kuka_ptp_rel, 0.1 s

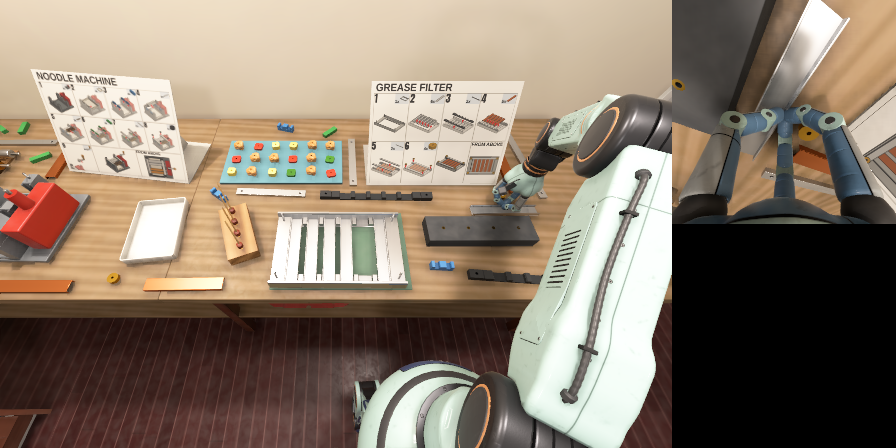R joints 28 56 71 2 49 -29, 545 -300 16, 0 0 -100, 100 -1 0, 0, tips 0 -8 143, 6 4 143, -4 4 143. Torso joints 321. Base. Head 0 57. Camera 38 210 696, 54 0 -84, 0 -100 0

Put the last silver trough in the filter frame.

PTP_REL {A1 0.00, A2 -1.15, A3 0.19, A4 -0.04, A5 0.96, A6 0.05}
GRIP(35.5)
SET_thumb({thumb_x 0.0, thumb_y 1.5, thumb_z -0.5})
SET_middle({middle_x 0.9, middle_y -0.5, middle_z -1.2})
